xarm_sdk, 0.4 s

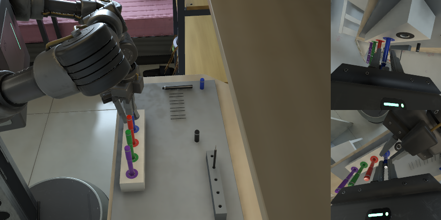R 429 -196 1038, 1 0 -100, 45 89 1, 11. L 426 -185 994, 20 -85 -48, 97 23 0, 26. Base. Camera 382 -942 1742, 14 70 -70, 97 -24 -4
right.set_servo_cartesian([428.9, -195.9, 1037.8, 179.7, 0.2, 153.0])
right.set_gripper_position(86)
left.set_servo_cartesian([426.5, -185.1, 994.3, 179.9, 61.1, 103.1])
left.set_gripper_position(203)
base.move(0.0, 0.0, 0.0)

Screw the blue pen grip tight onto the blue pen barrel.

right.set_servo_cartesian([428.5, -196.1, 1036.6, 180.1, 0.0, 127.6])
right.set_gripper_position(1)
left.set_servo_cartesian([426.5, -184.9, 994.2, 179.9, 61.1, 103.1])
left.set_gripper_position(9)
